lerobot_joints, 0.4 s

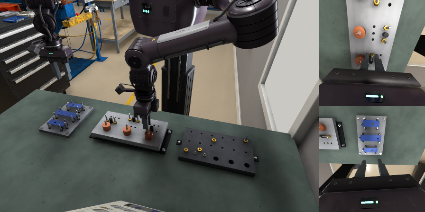R joints 120 62 -129 120 -73 5 124, 403 -284 183, 0 0 -100, 34 -94 0, 34. L joints 86 30 -112 110 -69 -11 92, 380 94 70, 0 0 -100, -97 -23 0, 16. Torso joints 834. Base. Camera 824 395 571, -69 -38 -61, -49 87 0
{"right_j1.pos": 119.6, "right_j2.pos": 62.1, "right_j3.pos": -128.8, "right_j4.pos": 120.0, "right_j5.pos": -72.8, "right_j6.pos": 5.5, "right_j7.pos": 124.3, "right_grip.pos": 31, "left_j1.pos": 86.4, "left_j2.pos": 29.6, "left_j3.pos": -111.9, "left_j4.pos": 110.1, "left_j5.pos": -68.7, "left_j6.pos": -11.2, "left_j7.pos": 92.5, "left_grip.pos": 14, "t1.pos": 833.9, "forward.pos": 0.0, "left.pos": 0.0, "turn_left.pos": 0.0}

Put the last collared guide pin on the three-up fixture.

{"right_j1.pos": 118.6, "right_j2.pos": 61.9, "right_j3.pos": -129.3, "right_j4.pos": 119.7, "right_j5.pos": -71.8, "right_j6.pos": 4.6, "right_j7.pos": 124.2, "right_grip.pos": 31, "left_j1.pos": 87.4, "left_j2.pos": 30.2, "left_j3.pos": -110.7, "left_j4.pos": 111.4, "left_j5.pos": -70.2, "left_j6.pos": -10.2, "left_j7.pos": 93.3, "left_grip.pos": 14, "t1.pos": 841.4, "forward.pos": 0.0, "left.pos": 0.1, "turn_left.pos": 0.0}
